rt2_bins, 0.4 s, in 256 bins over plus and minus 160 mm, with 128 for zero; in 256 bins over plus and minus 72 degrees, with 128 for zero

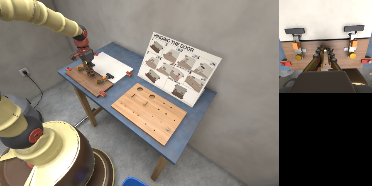R 479 197 24, 0 0 -100, 0 -100 0, 12. Base. Camera 127 -486 642, 52 40 -76, 63 -78 2

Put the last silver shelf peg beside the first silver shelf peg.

0 128 128 130 128 128 128 213 128 128 128
